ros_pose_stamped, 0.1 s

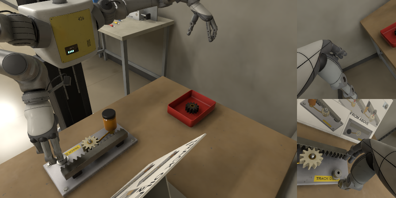R 535 -410 75, 0 0 -100, 83 -56 0, 58, tips 13 14 134, 25 88 136, 6 88 135, -11 44 71. L 607 364 211, 0 0 -100, -100 0 0, 104, tips 9 10 133, 25 -112 135, 7 -113 135, -11 -113 131. Base. Camera 967 -545 542, -47 64 -61, 80 60 1
right_pose: {position: {x: 0.5346, y: -0.4099, z: 0.0747}, orientation: {x: -0.882, y: -0.472, z: -0.001, w: 0.002}}
right_gripper: {position: 0.0577}
right_thumb: {thumb_x: 0.0126, thumb_y: 0.0140, thumb_z: 0.1338}
right_index: {index_x: 0.0253, index_y: 0.0879, index_z: 0.1356}
right_middle: {middle_x: 0.0065, middle_y: 0.0879, middle_z: 0.1354}
right_ring: {ring_x: -0.0108, ring_y: 0.0435, ring_z: 0.0709}
left_pose: {position: {x: 0.6073, y: 0.3641, z: 0.2112}, orientation: {x: 0.707, y: -0.707, z: -0.001, w: 0.000}}
left_gripper: {position: 0.1037}
left_thumb: {thumb_x: 0.0088, thumb_y: 0.0099, thumb_z: 0.1331}
left_index: {index_x: 0.0249, index_y: -0.1125, index_z: 0.1348}
left_middle: {middle_x: 0.0065, middle_y: -0.1125, middle_z: 0.1353}
left_ring: {ring_x: -0.0114, ring_y: -0.1132, ring_z: 0.1313}
base: {forward: 0.0000, left: 0.0000, turn_left: 0.000}

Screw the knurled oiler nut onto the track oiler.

right_pose: {position: {x: 0.5341, y: -0.4097, z: 0.0703}, orientation: {x: -0.882, y: -0.472, z: -0.001, w: 0.002}}
right_gripper: {position: 0.0557}
right_thumb: {thumb_x: 0.0130, thumb_y: 0.0160, thumb_z: 0.1338}
right_index: {index_x: 0.0253, index_y: 0.0864, index_z: 0.1356}
right_middle: {middle_x: 0.0065, middle_y: 0.0859, middle_z: 0.1354}
right_ring: {ring_x: -0.0108, ring_y: 0.0435, ring_z: 0.0710}
left_pose: {position: {x: 0.6072, y: 0.3640, z: 0.2113}, orientation: {x: 0.707, y: -0.707, z: -0.001, w: 0.001}}
